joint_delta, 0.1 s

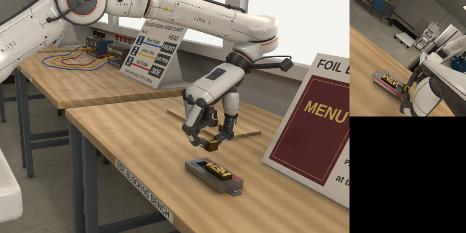R joints 18 48 57 -73 149 101, 580 -232 58, -5 0 -100, -100 1 5, 10, tips 24 44 155, 25 86 156, 9 64 89, -14 60 80, -31 60 72. Torso joints 425. Camera 52 -937 393, 50 81 -29, 86 -52 3

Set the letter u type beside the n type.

R522502516540485553490t501506498i501495498m500500500r500500500l501500500
